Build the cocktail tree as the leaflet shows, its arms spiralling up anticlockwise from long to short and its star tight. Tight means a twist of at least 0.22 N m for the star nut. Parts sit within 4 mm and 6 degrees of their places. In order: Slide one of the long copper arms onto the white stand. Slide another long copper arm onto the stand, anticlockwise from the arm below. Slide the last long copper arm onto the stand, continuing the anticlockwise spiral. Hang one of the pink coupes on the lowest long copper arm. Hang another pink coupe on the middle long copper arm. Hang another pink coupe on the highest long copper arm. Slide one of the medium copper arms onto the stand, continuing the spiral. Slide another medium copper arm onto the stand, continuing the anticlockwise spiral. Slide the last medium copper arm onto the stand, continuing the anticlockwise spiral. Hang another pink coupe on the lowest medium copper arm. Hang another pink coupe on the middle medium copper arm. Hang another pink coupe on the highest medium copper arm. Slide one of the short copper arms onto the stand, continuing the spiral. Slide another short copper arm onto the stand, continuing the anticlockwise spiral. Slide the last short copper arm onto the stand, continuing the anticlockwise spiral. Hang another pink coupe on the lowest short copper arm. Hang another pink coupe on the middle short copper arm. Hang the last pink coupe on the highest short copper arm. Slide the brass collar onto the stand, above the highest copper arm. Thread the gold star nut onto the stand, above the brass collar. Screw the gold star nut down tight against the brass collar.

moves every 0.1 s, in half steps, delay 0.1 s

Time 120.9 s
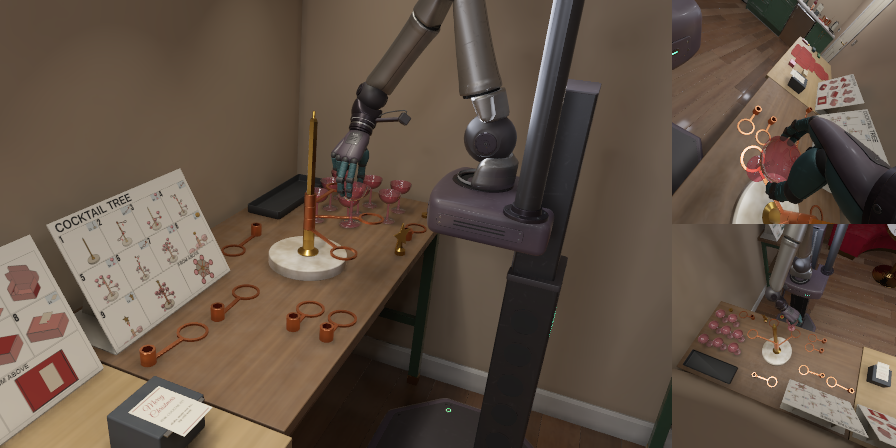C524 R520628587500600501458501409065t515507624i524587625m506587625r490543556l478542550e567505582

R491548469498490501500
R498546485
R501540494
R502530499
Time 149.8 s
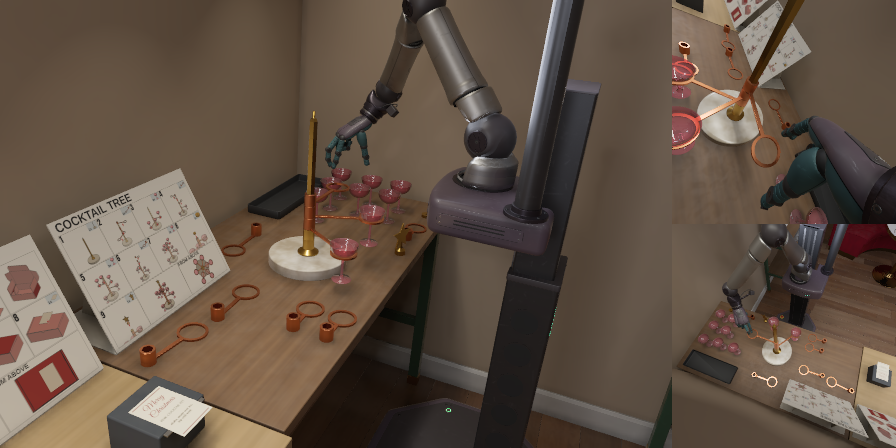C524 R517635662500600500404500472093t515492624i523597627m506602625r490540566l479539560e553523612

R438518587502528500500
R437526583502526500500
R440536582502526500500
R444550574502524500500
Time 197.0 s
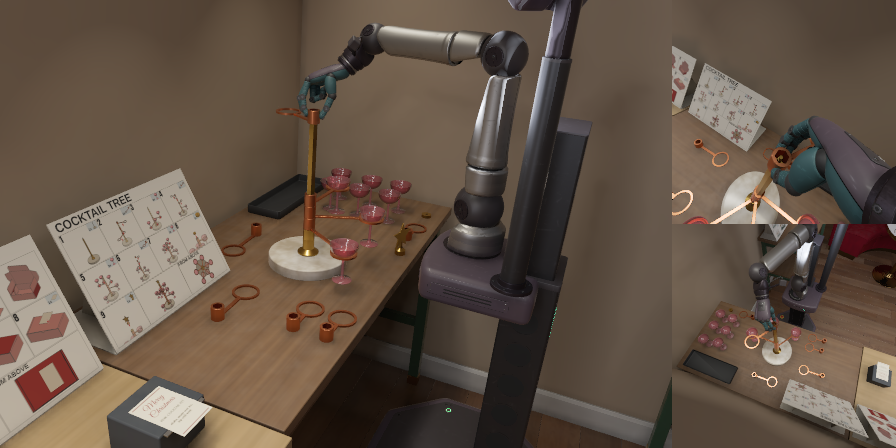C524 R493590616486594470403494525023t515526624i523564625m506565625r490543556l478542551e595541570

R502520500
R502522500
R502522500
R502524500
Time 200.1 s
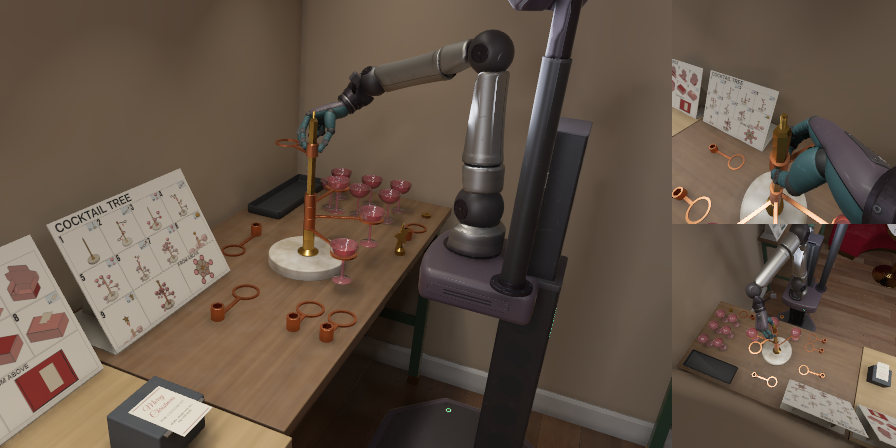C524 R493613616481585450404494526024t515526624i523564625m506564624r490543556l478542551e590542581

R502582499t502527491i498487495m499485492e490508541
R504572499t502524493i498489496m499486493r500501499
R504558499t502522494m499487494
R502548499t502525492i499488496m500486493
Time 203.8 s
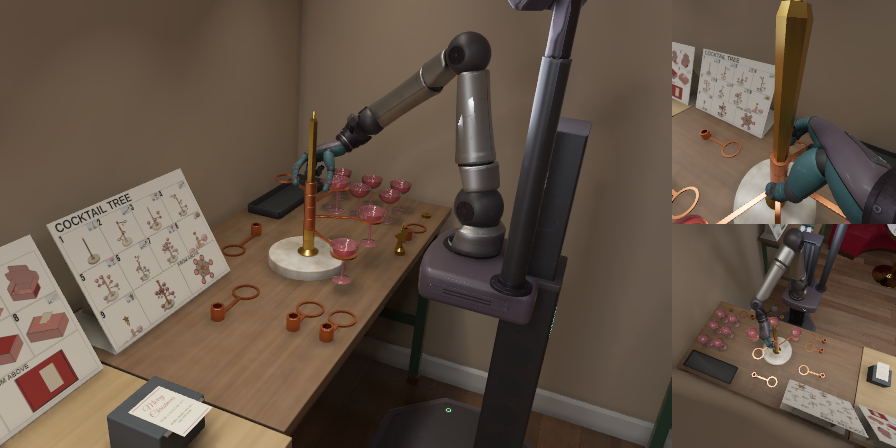C524 R493638616481585450404494526067t515506624i523588625m507588625r490540566l479539560e579544587

Re473502475
Re472502474
Re470504474
Re470504474
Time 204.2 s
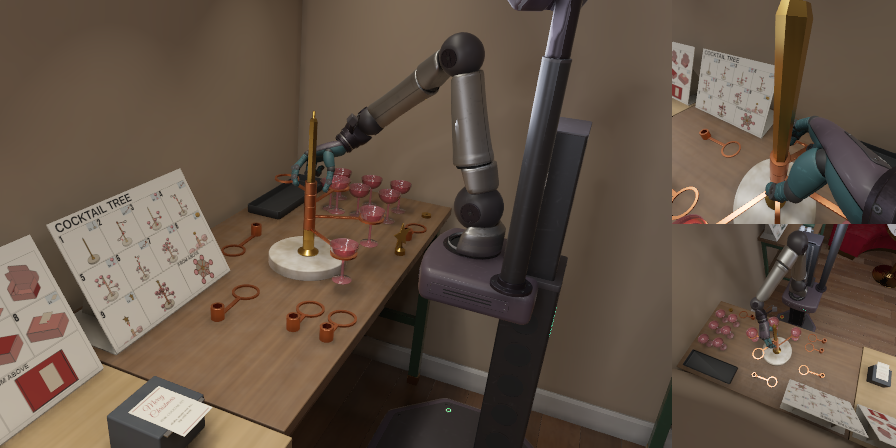C524 R493638616481585450404494526067t515506624i523588625m507588625r490540566l479539560e575545583

Re468506471
Re466508471
Re461510467
Re459512467
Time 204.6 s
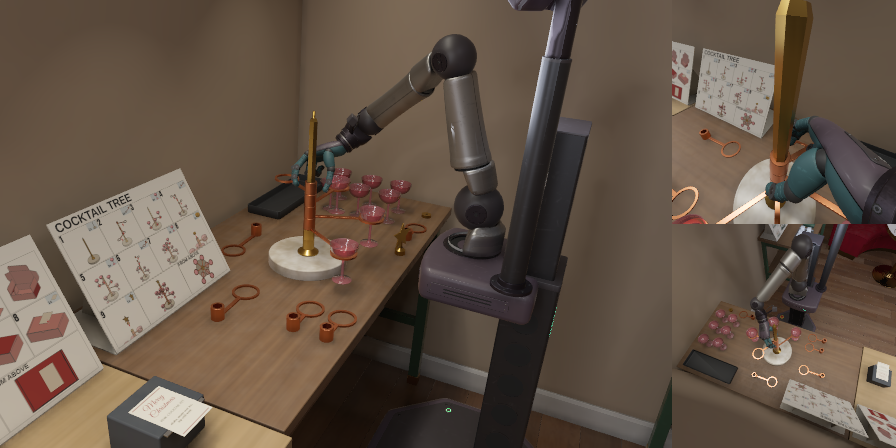C524 R493638616481585450404494526067t515506624i523588625m507588625r490540566l479539560e569546578

Re454514463
Re450518462
Re445524459
Re441530456
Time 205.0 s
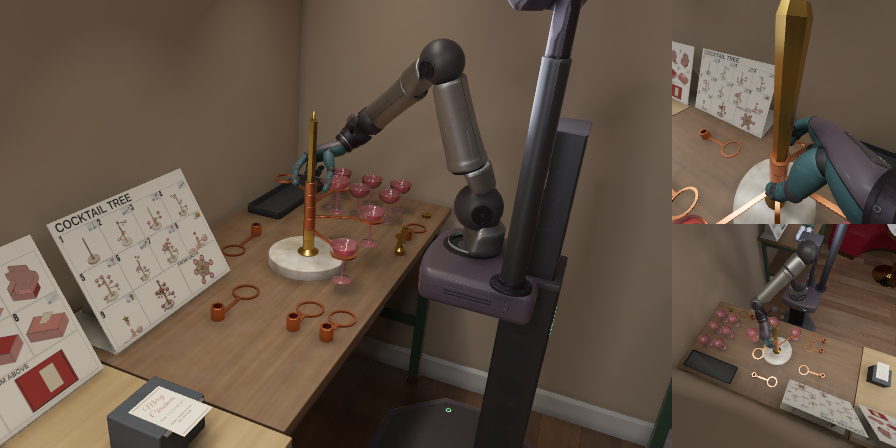C524 R493638616481585450404494526067t515506624i523588625m507588625r490540566l479539560e562548572

R503494503e449526466
R506490510498500500500e468518481
R509480521e484508500
R514470535497500497500
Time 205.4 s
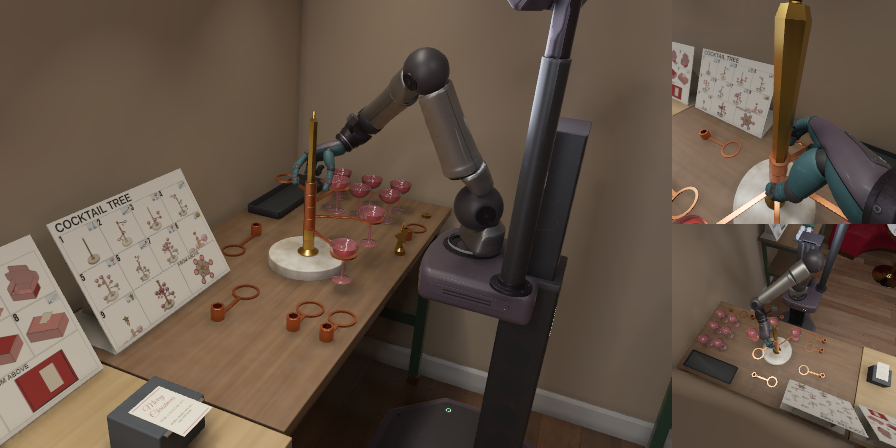C524 R494637617481585450404494526067t515506624i523588625m507588625r490540566l479539560e553552566

R517456548497498495500
R520444557496498493500
R523426554496500493500
R524408541495504495500e520490509
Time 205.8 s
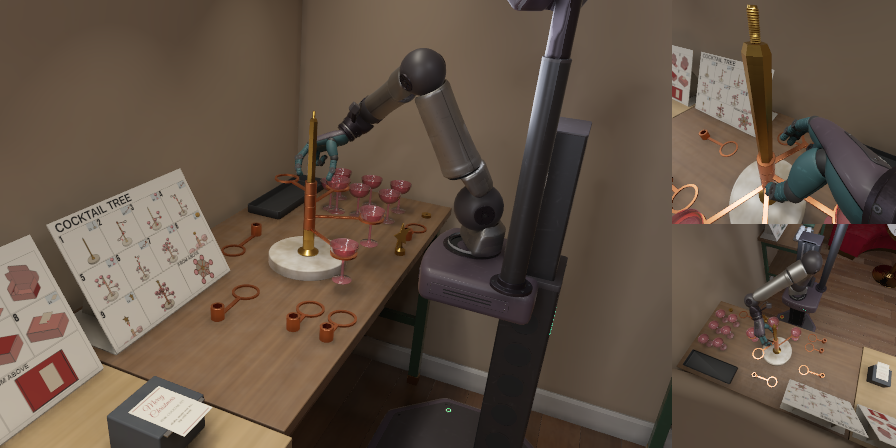C524 R496631623484584448403497526067t515506624i523588625m507588625r490540566l479539560e552553569

R526392521497508497500e541480492
R524384502496510499500
R523380489496512499500
R525380484498512501500e588468473
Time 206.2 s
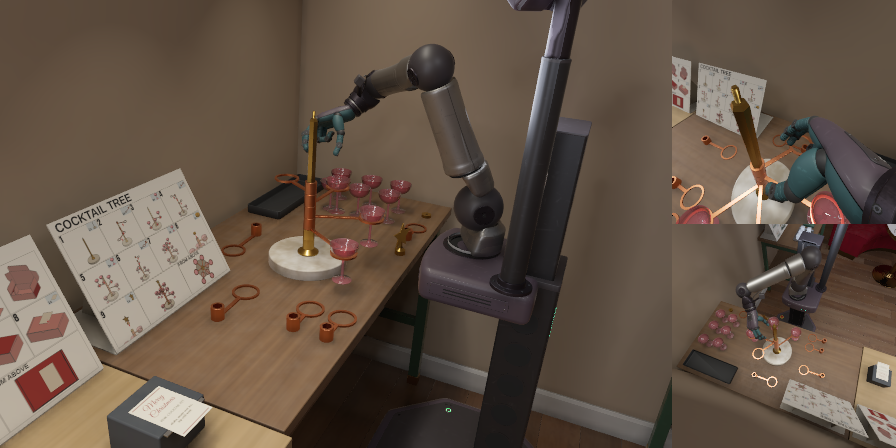C524 R499614628484583447404500529067t515506624i523588625m507588625r490540566l479539560e558550569

R523380481498512501500e591472476
R521382483498512501500e587476481
R515392481498514501500e568484476
R512406478498518501500e533496461
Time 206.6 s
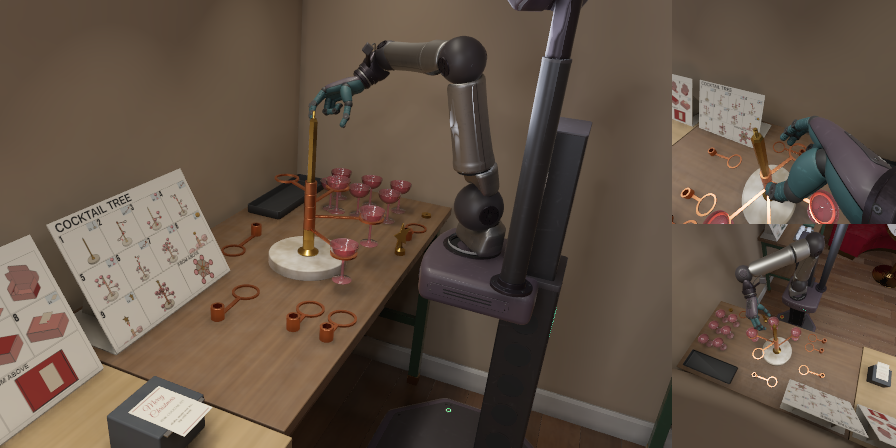C524 R503591625479583448407500537067t515506624i523588625m507588625r490540566l479539560e577544564

R506420470498520500500e508506446
R493436457498526500500
R478452441498532500500
R465470427498538501500
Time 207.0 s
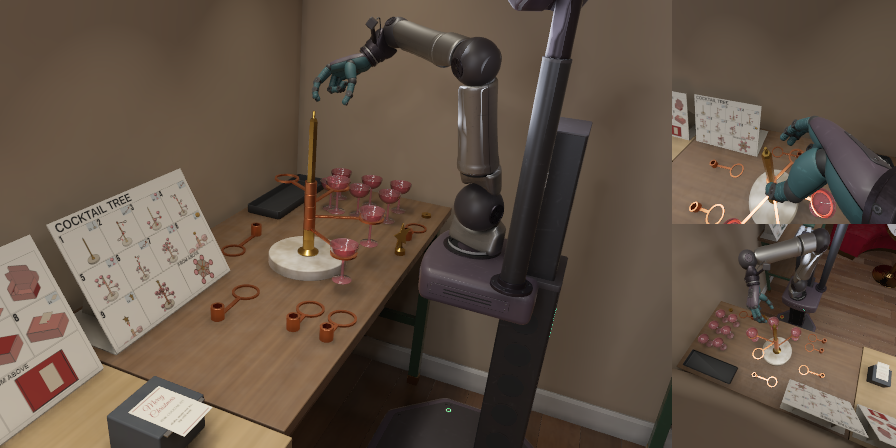C524 R503578620472582450413501549067t515506624i523588625m507588625r490540566l479539560e574546551

R458482421500542502500
R454492420500542502500
R452498422500544500500
R450506421500544500500
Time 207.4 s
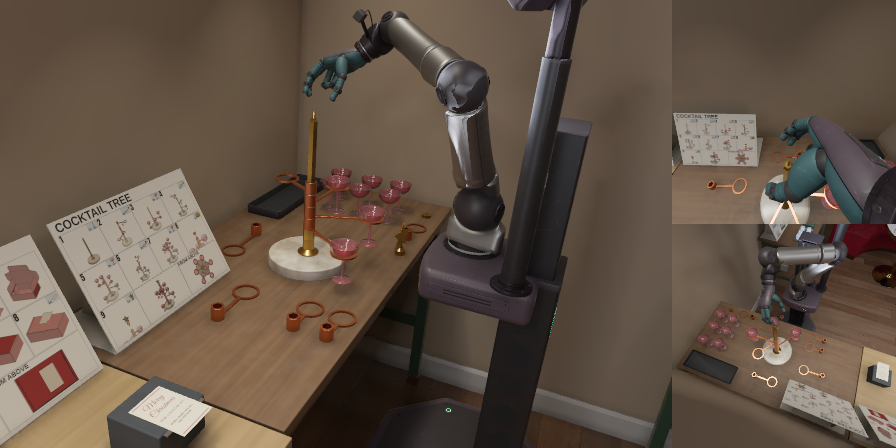C524 R495575607461582458427500569067t515506624i523588625m507588625r490540566l479539560e565558529

R449512419500544500500
R447522416500542500500
R446532414500542500500
R446546414500542500500e472620414
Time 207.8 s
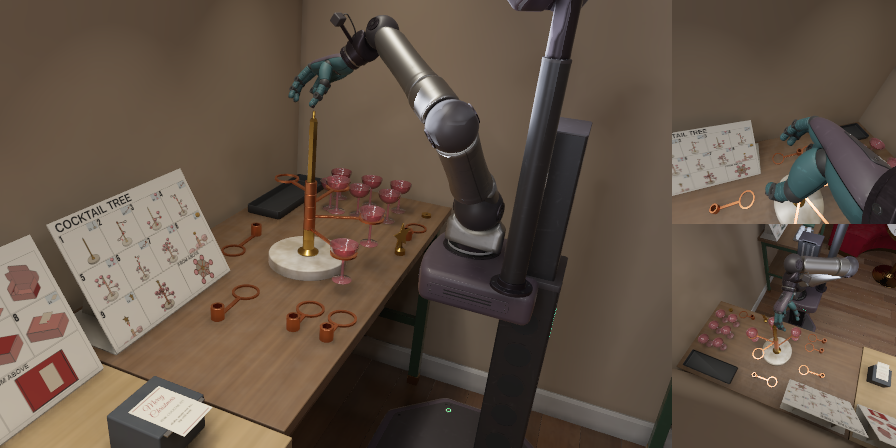C524 R486577595452582468445500584067t515506624i523588625m507588625r490540566l479539560e561571515

R447560416500542500500e474628423
R450572421500540500500e478628434
R451580427500536502500e485622447
R454586430500532502500e491616454
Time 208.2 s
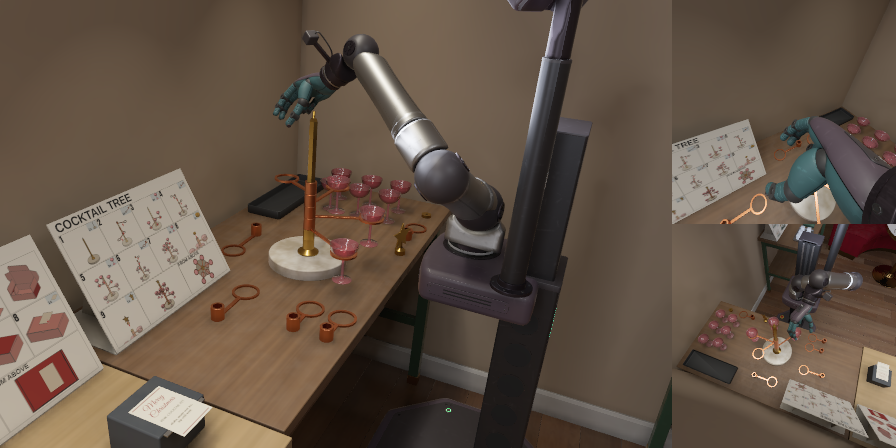C524 R477586581446582481467500594067t515506624i523588625m507588625r490540566l479539560e556591502

R458588431500530500500e495612464
R461590434500528500500e499608471
R459594434498528500500e497608479
R459594436498528500500
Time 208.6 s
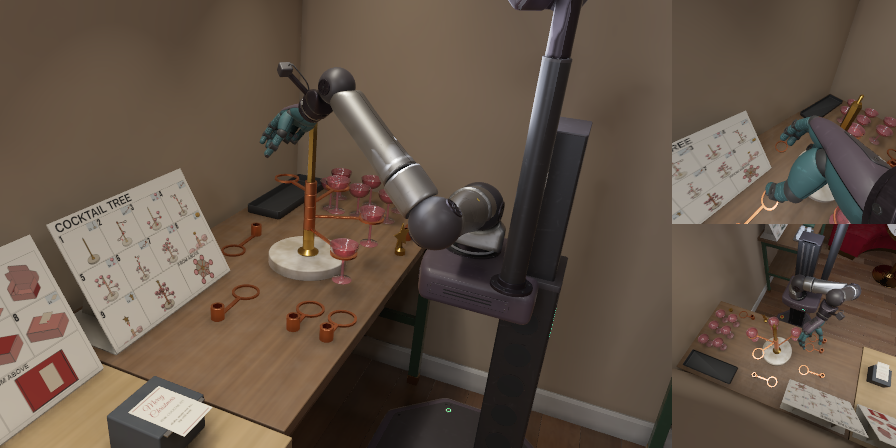C524 R467603568443582493487500599067t515506624i523588625m507588625r490540566l479539560e555615494

R458594438500530500500
R458596438500530500500
R456596437500528500500e493582504
R454596437500528500500
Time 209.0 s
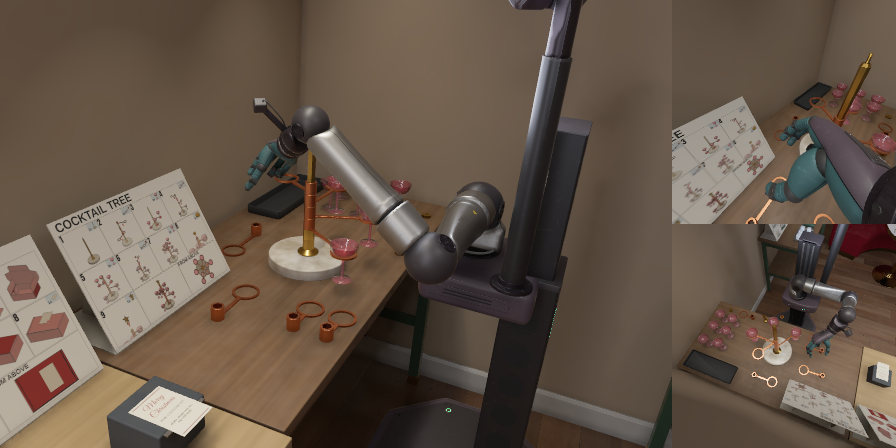C524 R460620557443582503505500600067t515506624i523588625m507588625r490540566l479539560e555630493

R454594437500528500500
R456594439498528500500
R460596440498526500500e479544517
R466600448498522500500e481546518
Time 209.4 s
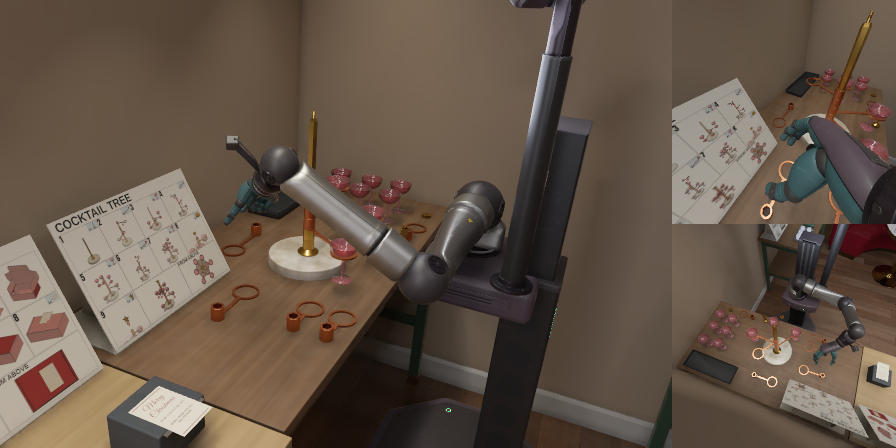C524 R453634548444582511519500598067t515506624i523588625m507588625r490540566l479539560e553638495

R472606456500520500500e485548517
R478610463500516500500e492548514
R482614475500512500500e494548515
R487612484e501550513
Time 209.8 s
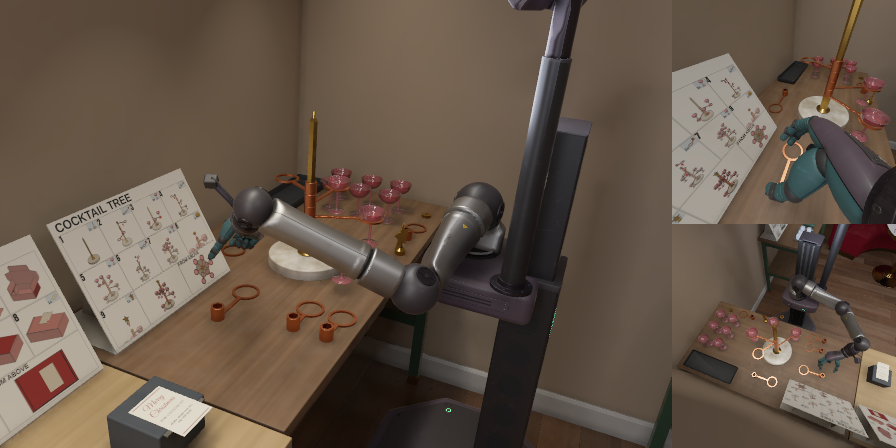C524 R447652540446582518532500595067t515506624i523588625m507588625r490540566l479539560e550646497

R494604492e508542508
R500590498e515526500
R502572500e516508494
R504554501e513498491
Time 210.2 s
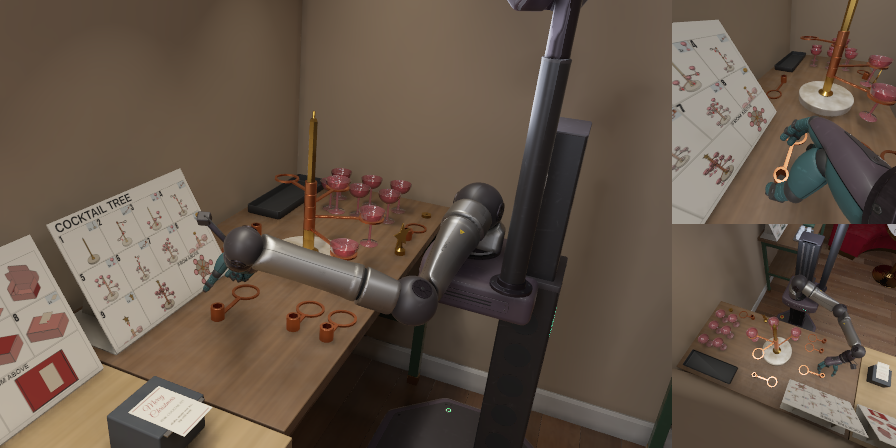C524 R445670538446582520535500594067t515506624i523588625m507588625r490540566l479539560e551653499

R504536501e508494494
R504520501e503494495
R502508500
hold
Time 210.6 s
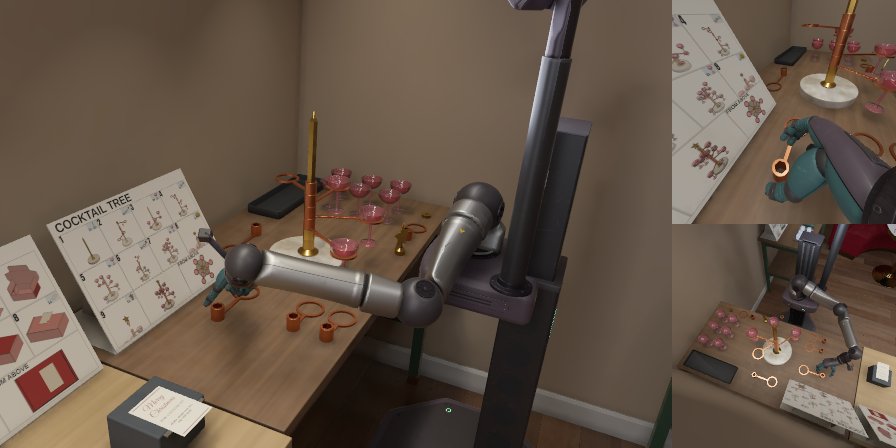C524 R445678538446582520534500594067t515506624i523588625m507588625r490540566l479539560e553653498

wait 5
R501498502
hold
hold
hold
R502502500
R504506501
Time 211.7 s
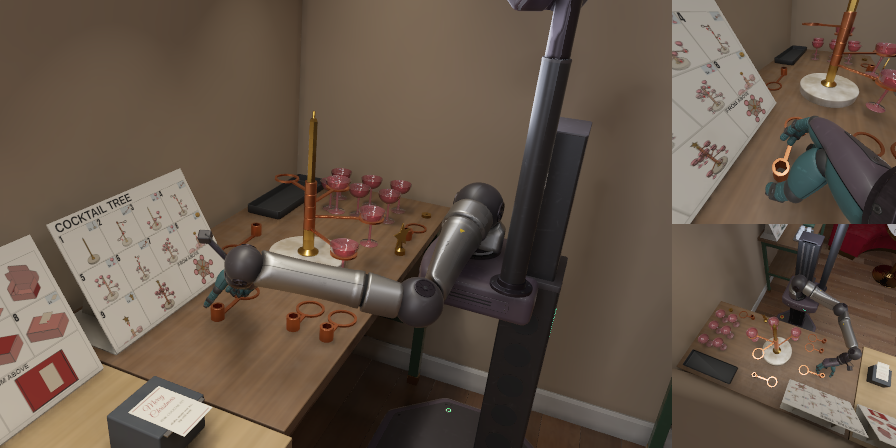C524 R445679538446582519534500594067t515506624i523588625m507588625r490540566l479539560e553652498

R504514501
R502522500e502498499
R502528500e503492497
R502530500
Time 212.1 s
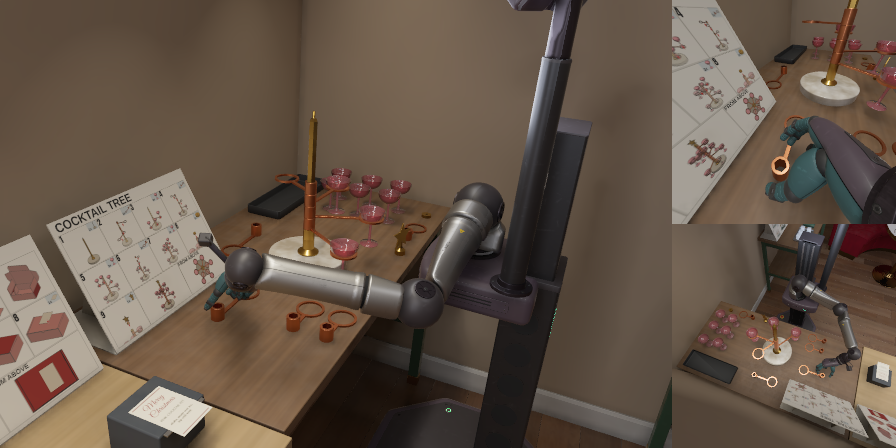C524 R445682538446582520534500594067t515506624i523588625m507588625r490540566l479539560e553652497

R502530500
R501528502e500500498
R501520502e499492498
R501512502e499488496
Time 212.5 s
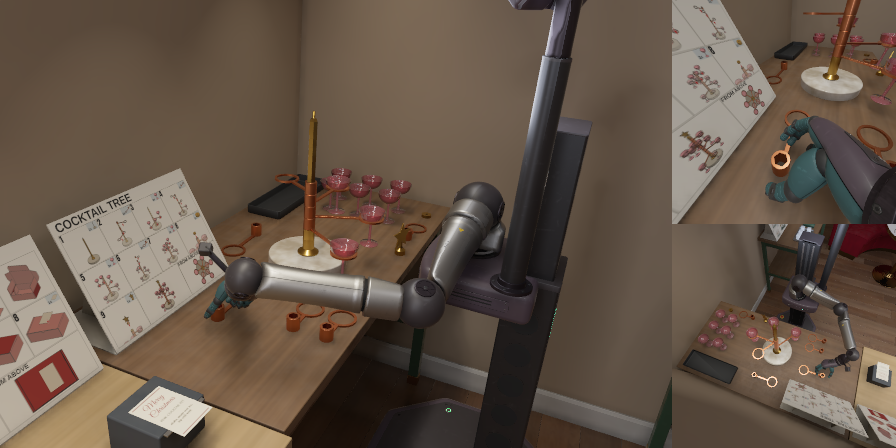C524 R445686538446582520534500594067t515506624i523588625m507588625r490540566l479539560e554653497

hold
R504504501
hold
hold
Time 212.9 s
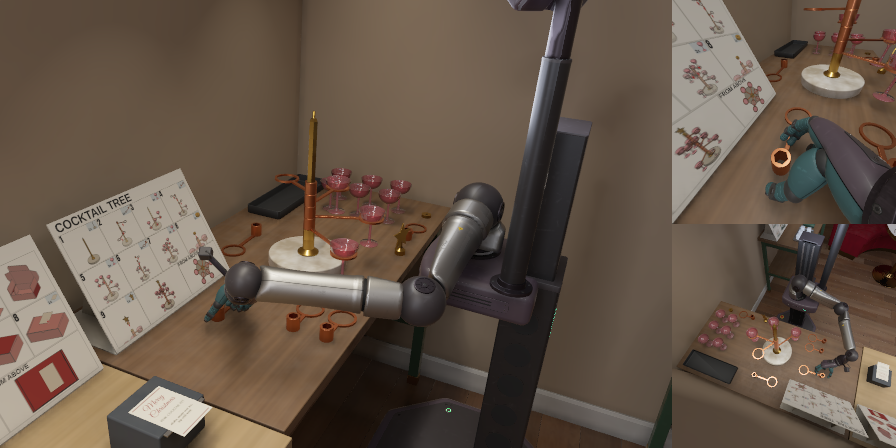C524 R445688538446582519534500594067t515506624i523588625m507588625r490540566l479539560e554651497

hold
Rt500505500i500495500m500495500
hold
Ri500495500m500495500
Rt500504500i500495500m500495500
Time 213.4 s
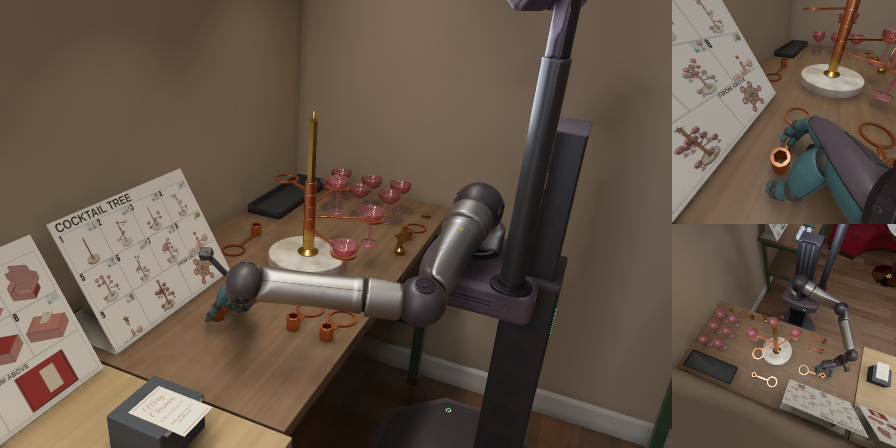C524 R445689538446582519534500594059t515510624i523584625m506583625r490540566l479539560e554651497

Rt500504500i500495500m500495500
Rt500504500i500495500m500495500
Rt500504500i500495500m500495500
Rt500504500i500495500m500495500
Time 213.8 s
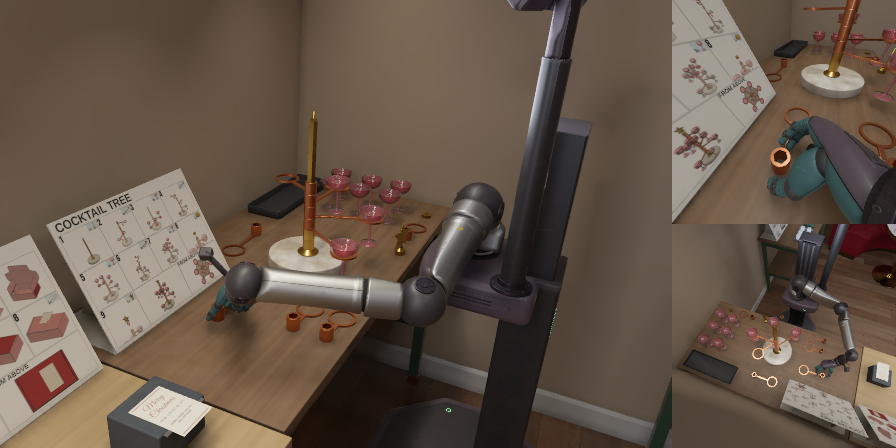C524 R445689538446582520534500594050t515514624i523579625m506578625r490540566l479539560e554651497

Rt500504500i500495500m500495500
Rt500504500i500495500m500495500
Rt500504500i500495500m500495500
Rt500504500i500495500m500495500
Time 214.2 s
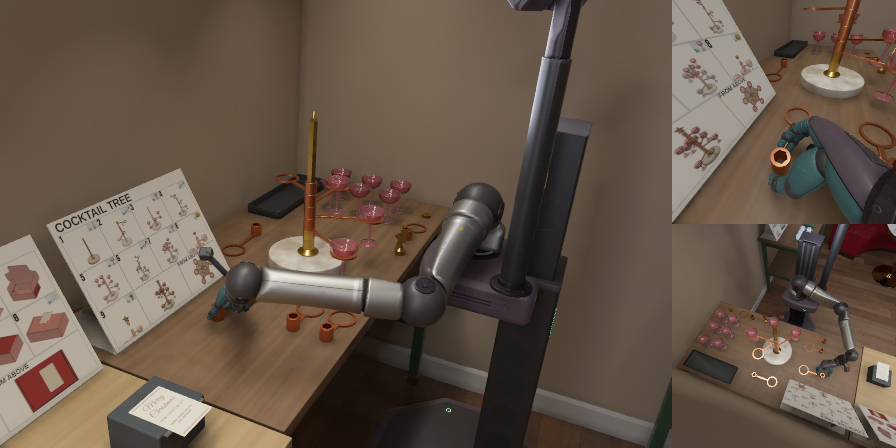C524 R445689538446582520534500594039t515518624i523572625m506572625r490540566l479539560e554651497

Rt500504500i500495500m500495500
Rt500505500i500498500m500498500
Rt500505500i500501500m500501500
Rt500505500
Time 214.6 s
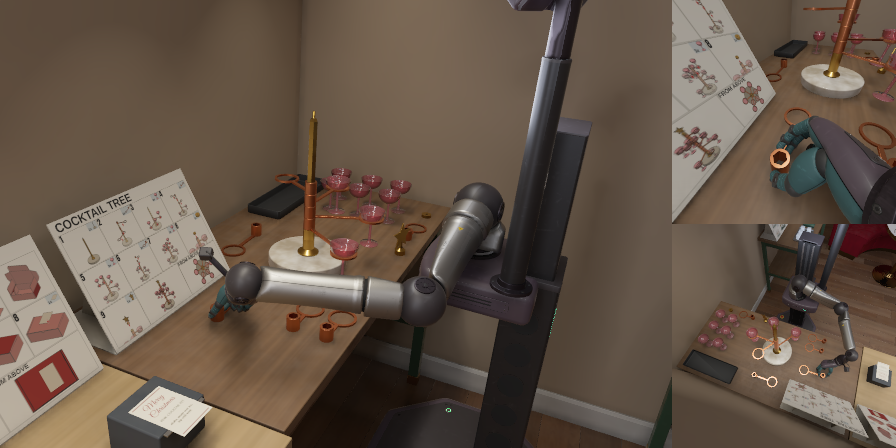C524 R445688538446582520534500594029t515524624i523568625m506567625r490540566l479539560e554651497

Rt500501500i500499500m500499500
Rt501512497i500492499m500493498r500500499l500500499
Rt502524492i499486496m499487495r500500497l501500497
Rt503532488i498484495m499485494
Rr500500497
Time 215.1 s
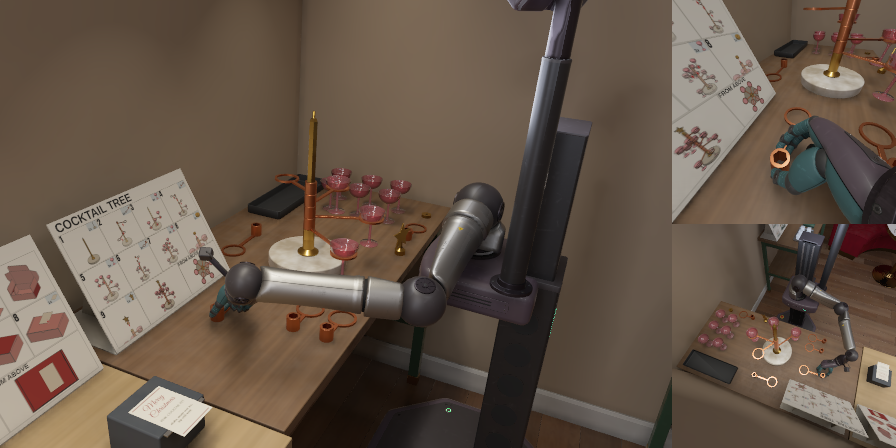C524 R445689538446582519534500594025t515527624i524567625m506566625r490540565l479539559e554651497

Ri498484495m499485494r500500497l501500497
hold
R502494500t504531488r500500497
R502486500m500485494r500500497l500500498e498486501
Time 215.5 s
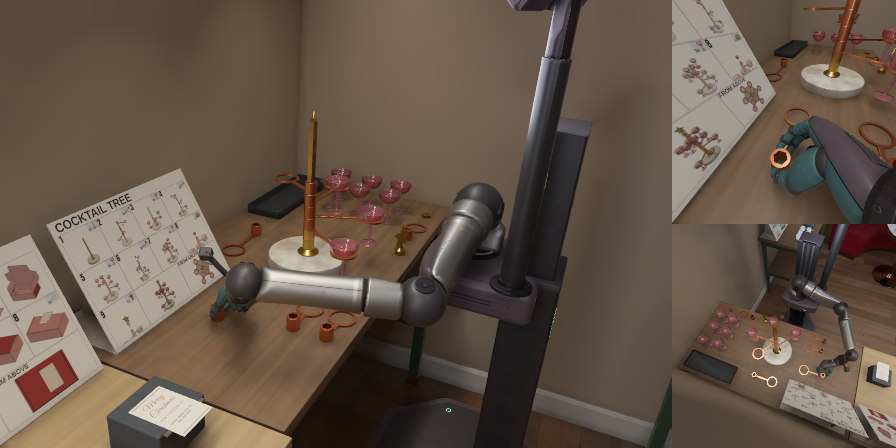C524 R445689538446582520534500594024t515527624i524566625m506566625r490540561l480539555e554651497

R502472500e498474501
R501458502e498458501
R503446503r500501498l500501498e498448500
R504432501e499438498
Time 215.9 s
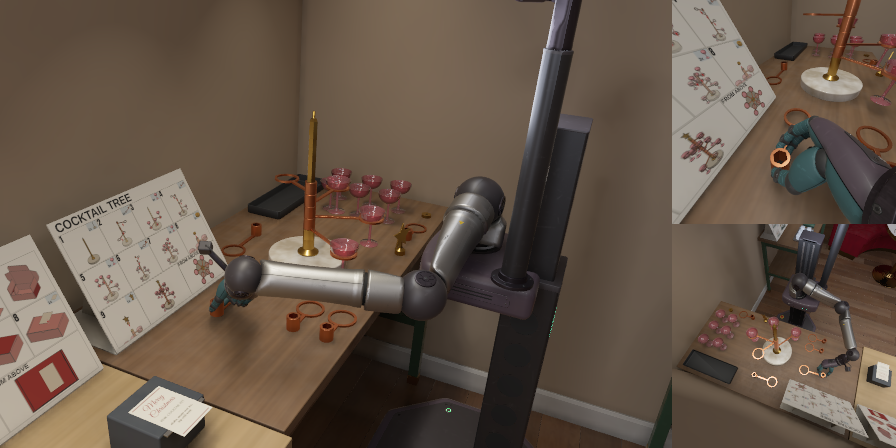C524 R445683538446582519534500594024t515528624i524566625m506566625r490540558l479539553e554645497

R504426501e499436498
R502428500500502500500r499501499l500501499e498438500
R502438500e498444501
R502444500e498448501
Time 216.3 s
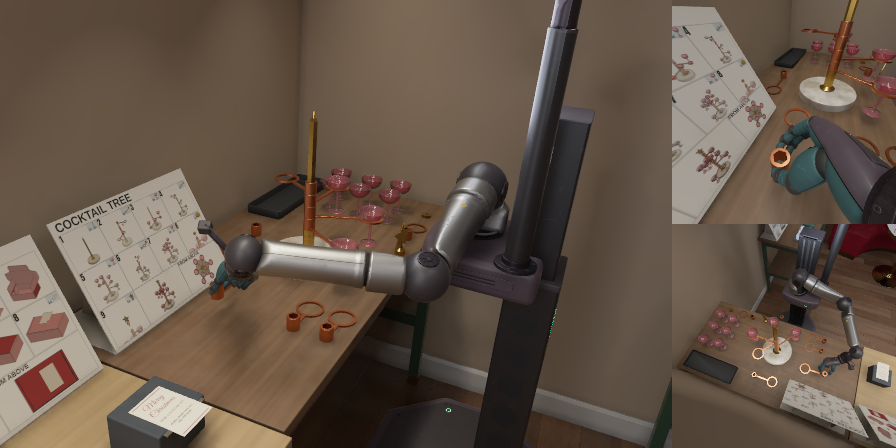C524 R445671538446582520535500594024t515528624i524566625m506566625r490541556l479541551e554635496

R502448500r500502499l500501500e500450500
R504454501e500456500
R504456501e500458500
R504456501e502460500
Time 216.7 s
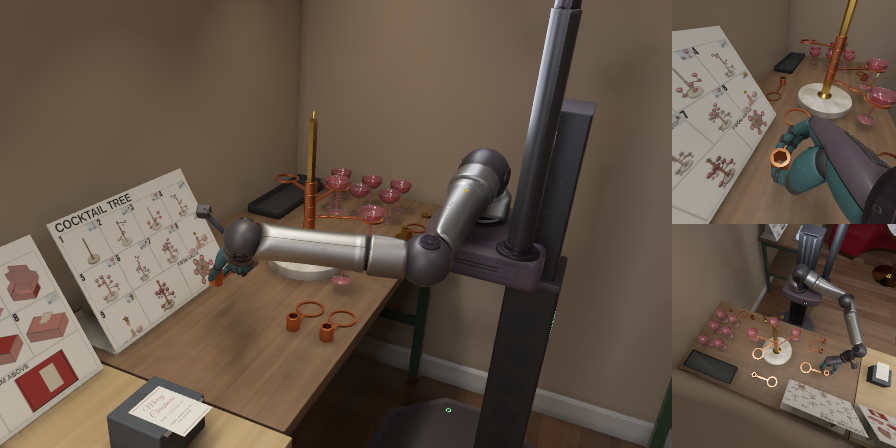C524 R445664538447582520535500594024t515528624i524566625m506566625r490543556l478542551e553628496

R502454500e501460502
R502450500e500454502
R502446500e500450500
R503452503e500454500
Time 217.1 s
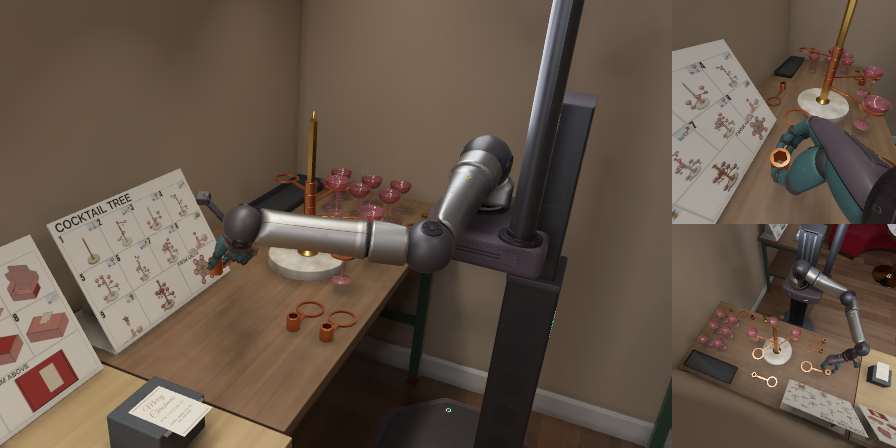C524 R445656538447582520535500594024t515528624i524566625m506566625r490543556l478542551e553619496

R504454501e500456500
R504454501e502456500
R502456500e501456502
R502464500e501462502
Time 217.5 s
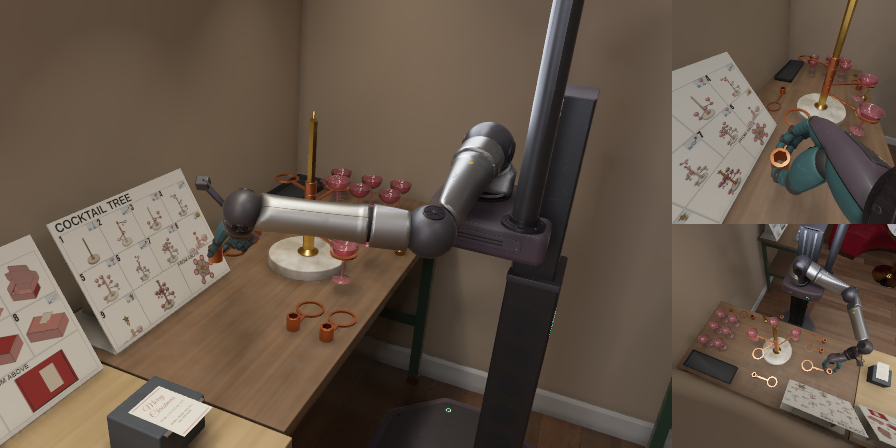C524 R445648538447582520535500594024t515528624i524566625m506566625r490543556l478542551e554611496

hold
hold
hold
hold
R503488503500498500500
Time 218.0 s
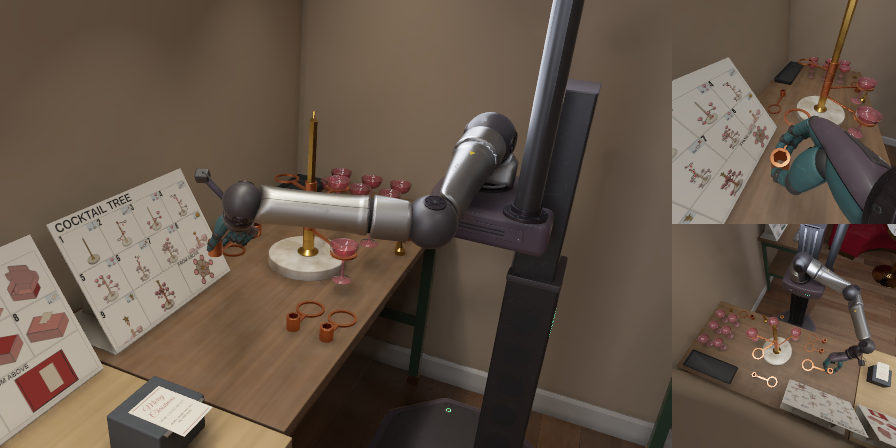C524 R445646538447582520535500594024t515528624i524566625m506566625r490543556l478542551e553609497

R505480505500494500500
R506466508500492500500
R508454510500488500500
R509442513502484500500
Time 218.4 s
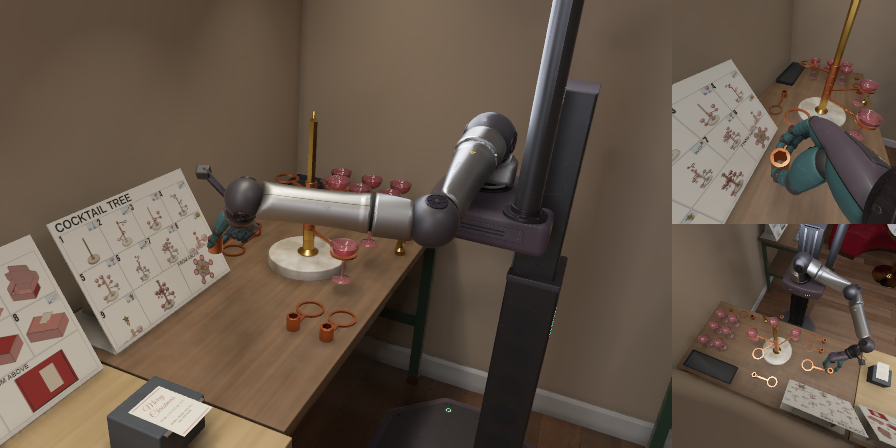C524 R445643539446582518532501595024t515528624i524566625m506566625r490543556l478542551e555606495

R511430515502480500500t503530488i497483494e525474484
R514414518501474502500e528466480
R519400523500470502500e531454477
R522392528500466500500e531440477
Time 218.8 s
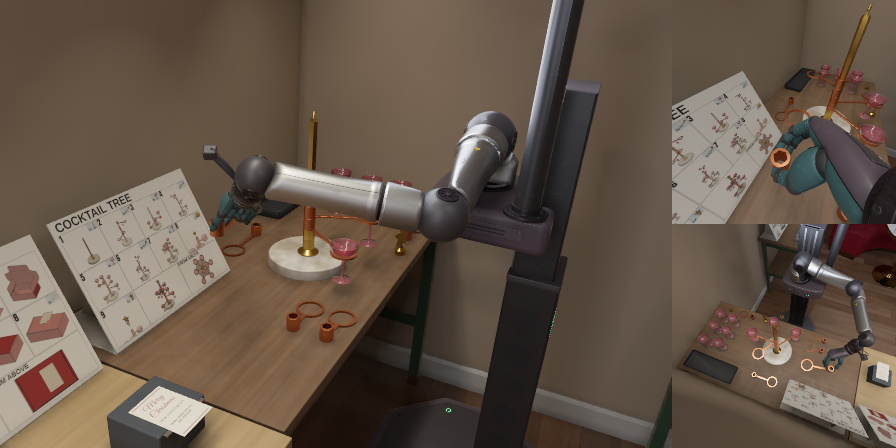C524 R446633541444582512522500598024t515528624i523567625m506566625r490543556l478542551e558603493

R525388533502464500500e530430479
R527390538502460500500e529418483
R530394543502460500500e528410487
R531402547500458500500e524400494
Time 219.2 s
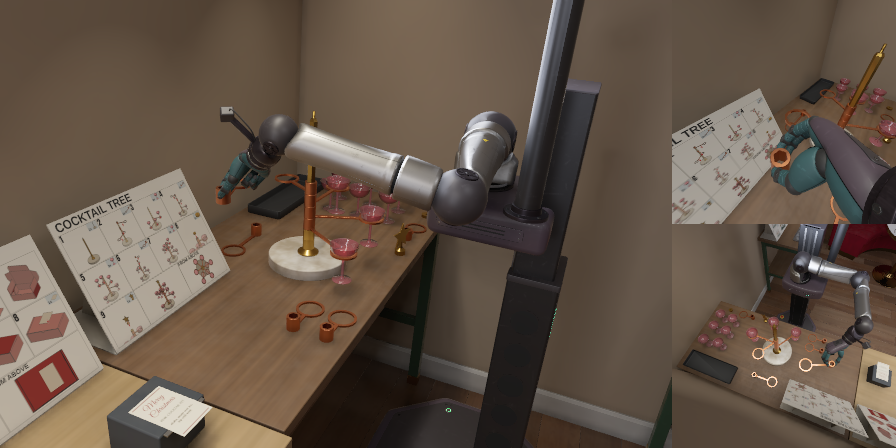C524 R450613546443582498498501600023t515528624i523567625m506566625r490543556l478542551e565587488

R532410554500458500500e520392501
R533420556501458502500
R533422558501458502500
R534430560502458500500
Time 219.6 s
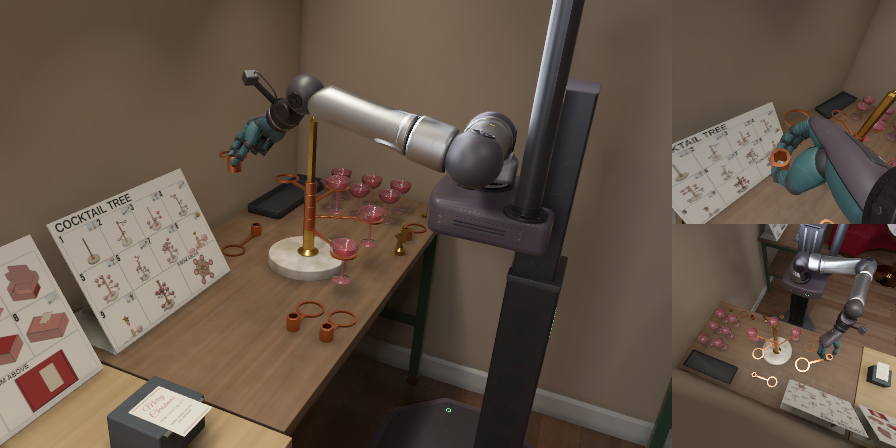C524 R454600553445582485476501597023t515528624i523567625m506566625r490543556l478542551e567572489

R535436563502458500500e505370545
R535442565502458500500e503374554
R535444563501458502500e500380564
R535444563501458502500t502530489e496386573
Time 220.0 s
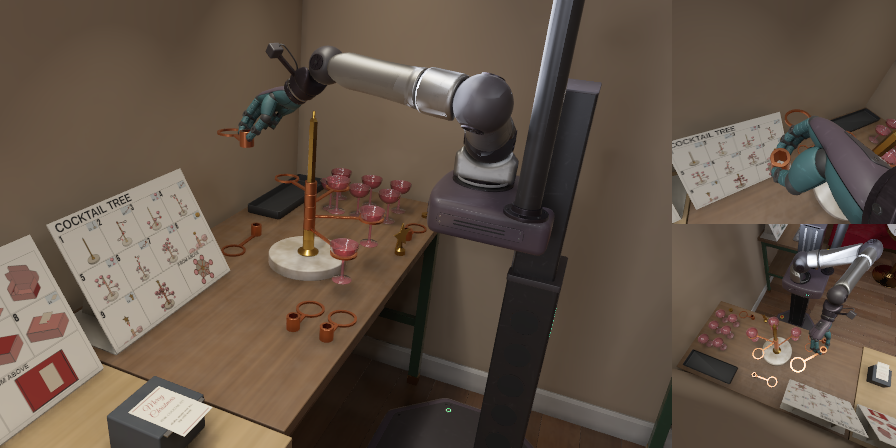C524 R460589562450582472453501588023t515528624i522567625m506566625r490543556l478542551e568550496

R535446565500458502500e492394580
R533446566502458500500
R533450566502458500500
R534454562502458500500
